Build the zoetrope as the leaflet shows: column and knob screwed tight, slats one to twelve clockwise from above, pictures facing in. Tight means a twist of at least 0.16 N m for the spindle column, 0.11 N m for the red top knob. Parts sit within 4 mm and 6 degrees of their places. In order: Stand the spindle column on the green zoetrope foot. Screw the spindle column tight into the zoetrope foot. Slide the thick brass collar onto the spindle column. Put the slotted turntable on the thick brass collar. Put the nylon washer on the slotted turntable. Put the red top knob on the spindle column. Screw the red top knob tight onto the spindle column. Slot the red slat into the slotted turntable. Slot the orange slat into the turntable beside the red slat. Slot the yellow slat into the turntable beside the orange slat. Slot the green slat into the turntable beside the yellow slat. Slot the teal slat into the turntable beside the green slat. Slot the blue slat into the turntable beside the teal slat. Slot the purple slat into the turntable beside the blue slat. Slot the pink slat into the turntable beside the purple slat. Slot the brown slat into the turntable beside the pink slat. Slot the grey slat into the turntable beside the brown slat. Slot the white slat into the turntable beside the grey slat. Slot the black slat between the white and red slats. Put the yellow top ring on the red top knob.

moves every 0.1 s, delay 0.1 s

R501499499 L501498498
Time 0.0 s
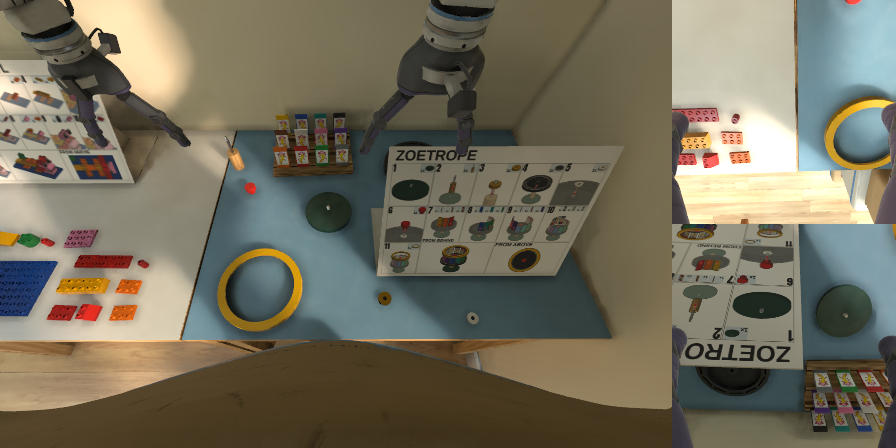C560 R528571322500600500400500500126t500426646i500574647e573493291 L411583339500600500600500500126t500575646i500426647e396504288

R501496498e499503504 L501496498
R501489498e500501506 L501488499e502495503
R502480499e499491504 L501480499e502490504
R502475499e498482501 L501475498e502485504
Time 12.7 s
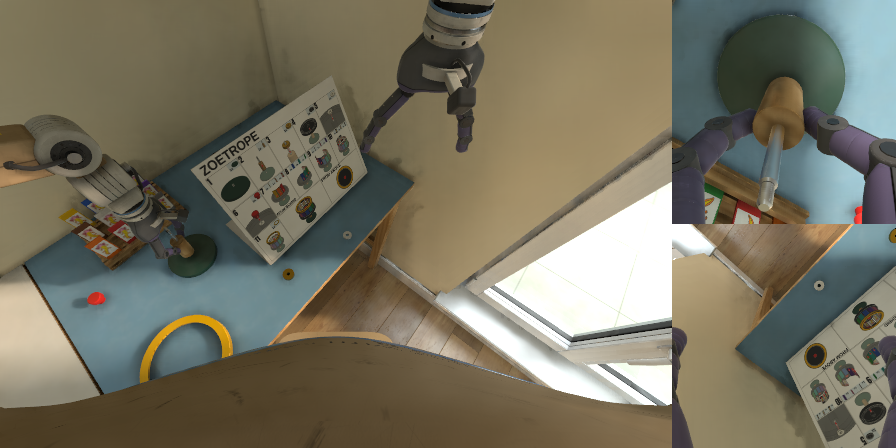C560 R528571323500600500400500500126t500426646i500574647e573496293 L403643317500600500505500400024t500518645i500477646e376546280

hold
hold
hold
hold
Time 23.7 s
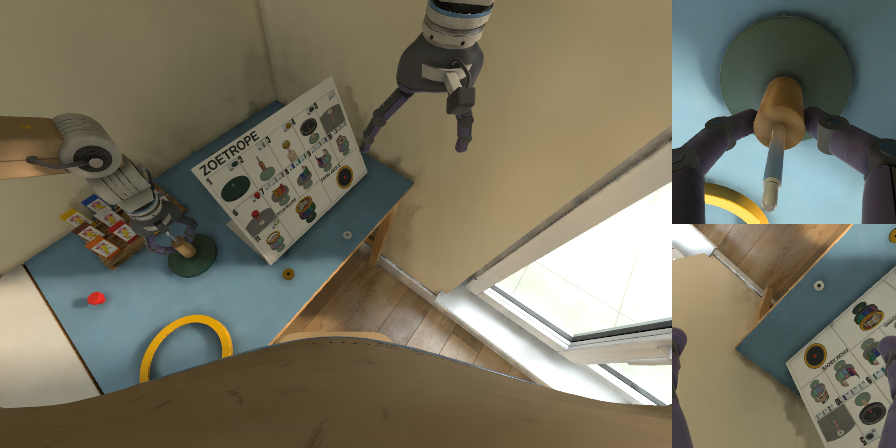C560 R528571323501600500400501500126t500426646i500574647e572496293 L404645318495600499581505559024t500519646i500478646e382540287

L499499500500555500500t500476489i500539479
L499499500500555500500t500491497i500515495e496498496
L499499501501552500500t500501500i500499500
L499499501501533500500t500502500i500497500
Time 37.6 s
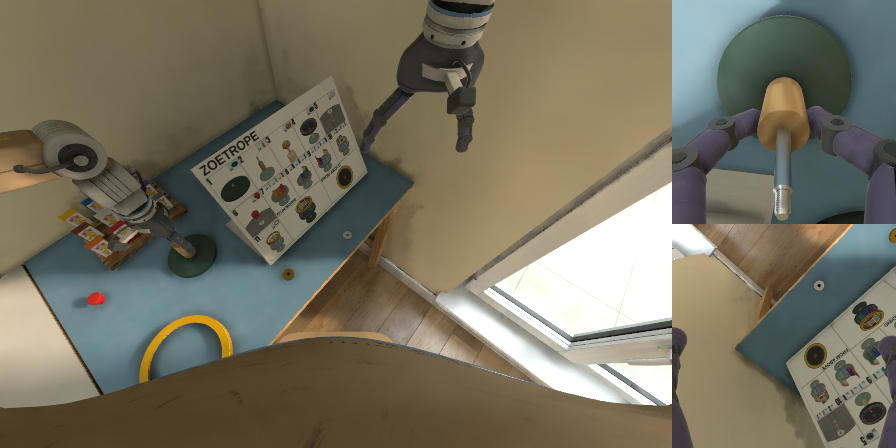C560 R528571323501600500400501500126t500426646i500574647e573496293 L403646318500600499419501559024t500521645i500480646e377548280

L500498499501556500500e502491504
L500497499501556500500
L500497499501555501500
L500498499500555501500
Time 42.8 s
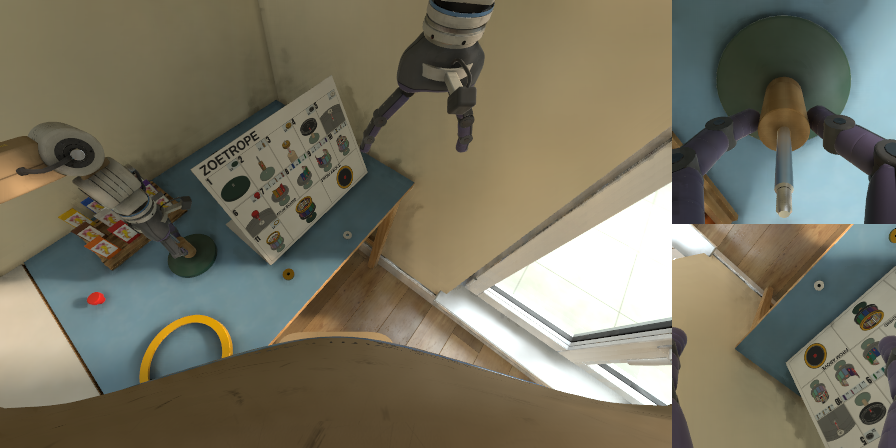C560 R528571323501600500400501500126t500426646i500574647e573496293 L403646318500600500554500416029t500523646i500477647e377556277

L501498499500539500500t500477490i500533484
L501498499501552500500t500466482i500546471
L501498499501556500500i500545472
L501498498500556500500i500545472e502491506
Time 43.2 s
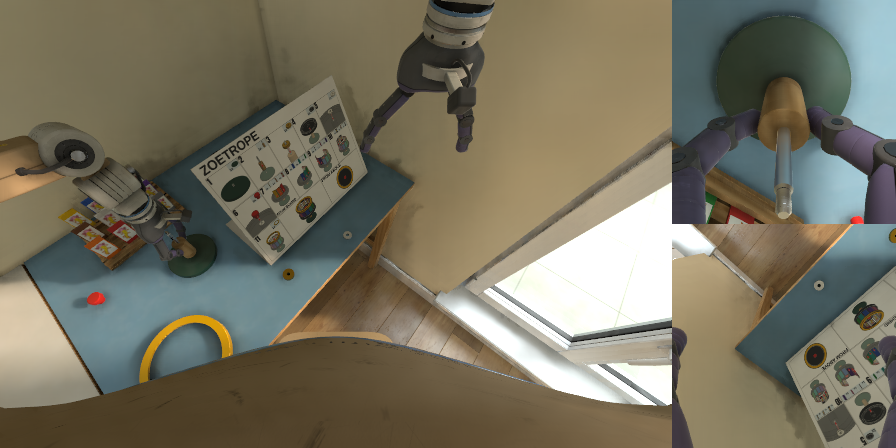C560 R528571323501600500400501500126t500426646i500574647e573496293 L403646318501600500501500400025t500521645i500479645e376555277

L502498499500556501500
L502498499500556501500
L501498498500555500500
L501498498500556500500
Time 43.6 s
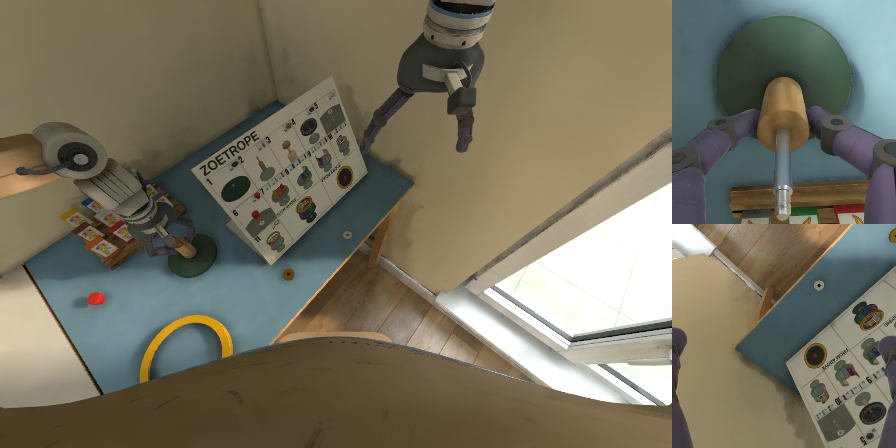C560 R528571323501600500400501500126t500426646i500574647e573496293 L403646318500600500428500431024t500520645i500479645e377552279

L502498498500555500500
L502498498500556501500
L501497498500556501500
L501497498499556500500e504492507
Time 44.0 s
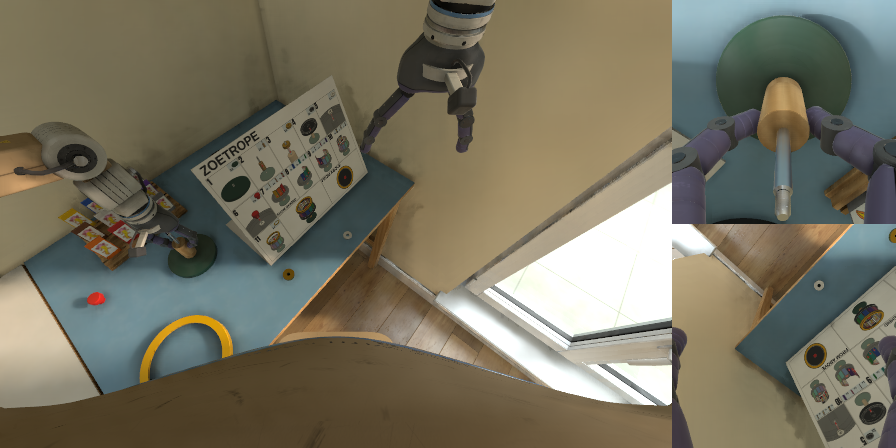C560 R528571323501600500400501500126t500426646i500574647e573496293 L404646318500600500400500504024t500521645i500479645e376550279

L501498498499555500500
L501498498500554501500
L501498498501556501500
L501498498500555500500
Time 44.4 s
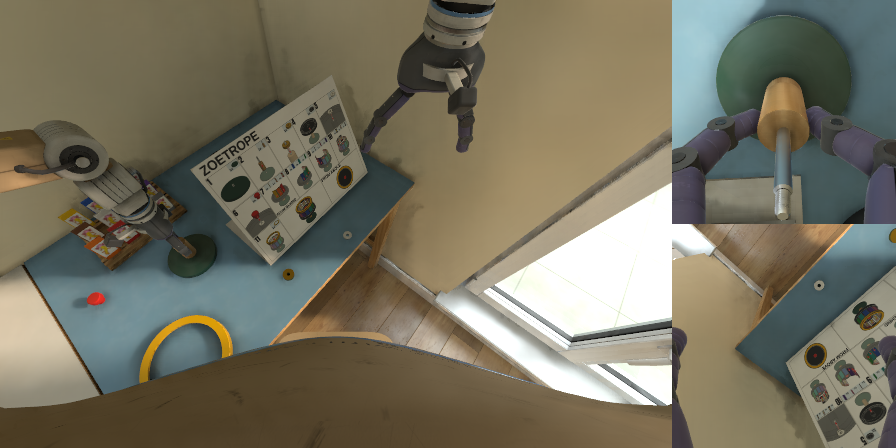C560 R528571323501600500400501500126t500426646i500574647e573496293 L404646318500600500434500575024t500521645i500479645e377547281

L500498498500554500500e504492506
L500498498500556501500
L500498498500556501500
L500497498500555500500
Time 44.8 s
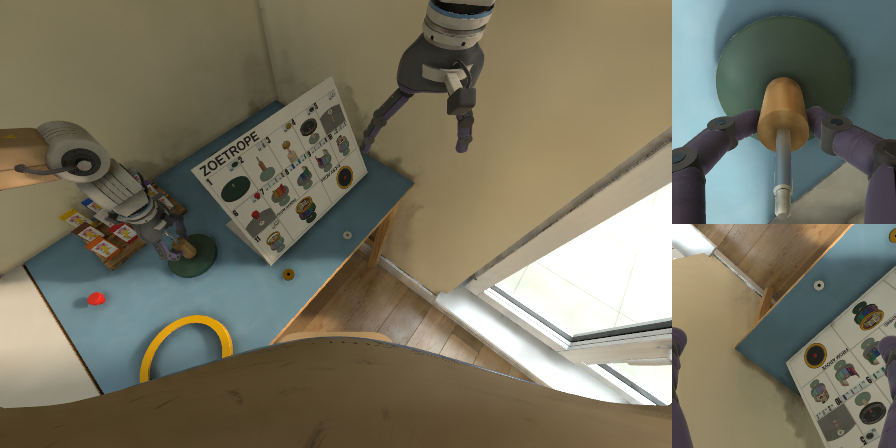C560 R528571323501600500400501500126t500426646i500574647e573496293 L404647318499600500508500600024t500521645i500479645e378545282

L500497498500556500500
L500498498501556500500
L500497499501555500500
L500497499500555501500
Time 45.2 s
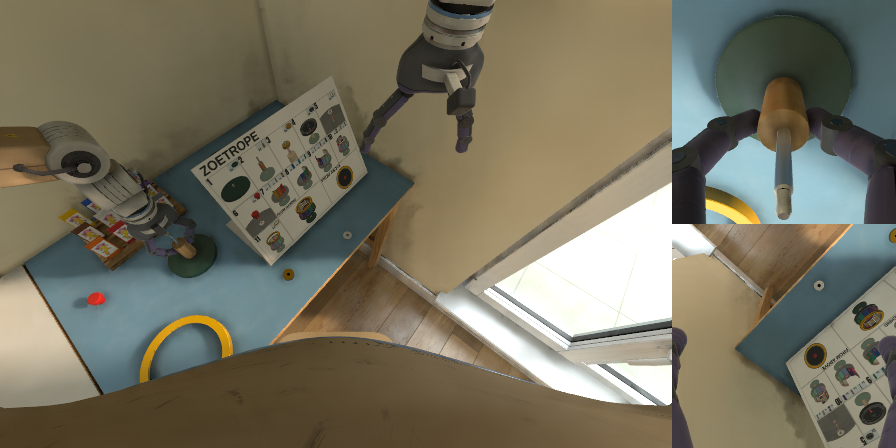C560 R528571323501600500400501500126t500426646i500574647e573496293 L403647317500600501578500563024t500521645i500480645e378542283

L500498499500555501500t500472487i500540478
L500498499500556500500t500488496i500519494
L500498499500553500500t500501500i500499500
L500498499500537500500t500503500i500498500
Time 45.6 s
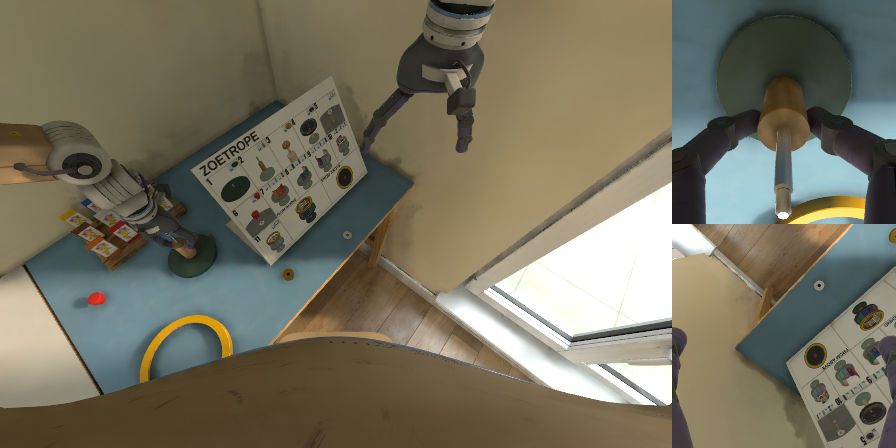C560 R528571323501600500400501500126t500426646i500574647e573496293 L403646317500600500599500487026t500522645i500479646e380539285

L501498499500516500500t500504500i500496500
Lt500507500i500493500
Lt500506500i500493500
hold
